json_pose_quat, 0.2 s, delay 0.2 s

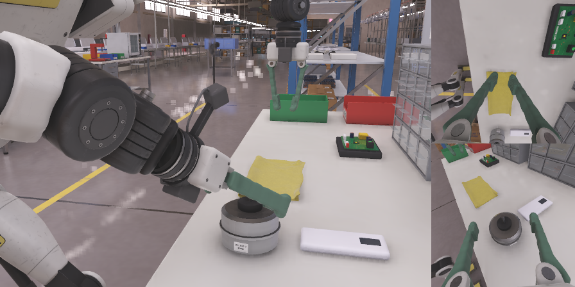R 562 -79 890, 39 73 -56, 88 -47 0, 124. L 595 405 947, 0 0 -100, 99 -14 0, 26. Camera 650 -627 1122, -22 94 -27, 97 23 -1
{"right": {"position": [0.562, -0.079, 0.890], "rotation": [0.243, -0.756, -0.455, -0.403], "gripper": 0.124}, "left": {"position": [0.595, 0.405, 0.947], "rotation": [0.001, -0.755, -0.656, 0.001], "gripper": 0.026}}

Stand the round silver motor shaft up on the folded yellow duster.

{"right": {"position": [0.576, -0.053, 0.841]}, "left": {"position": [0.595, 0.405, 0.946]}}
